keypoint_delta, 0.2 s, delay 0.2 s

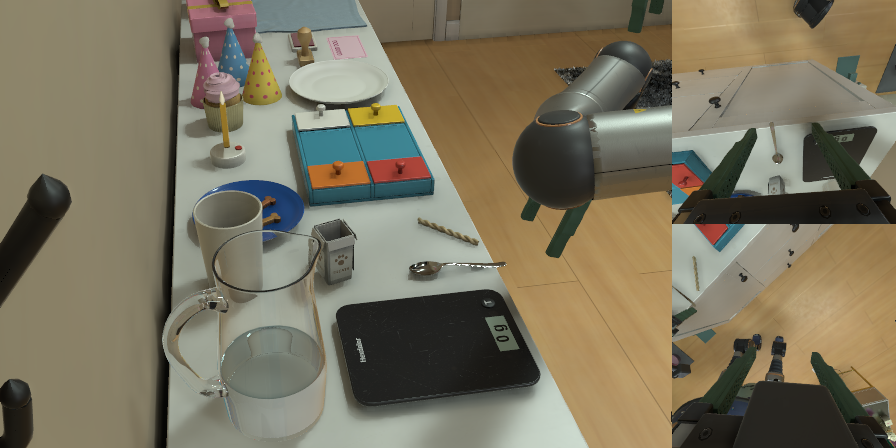R 444 406 1089, 0 100 0, 59 0 81, 80. L 266 605 836, -30 95 -10, 16 -6 -99, 80. Camera 679, -1 58 82, 100 1 0

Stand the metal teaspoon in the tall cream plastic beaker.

R500500500 L508498514453484502453475502
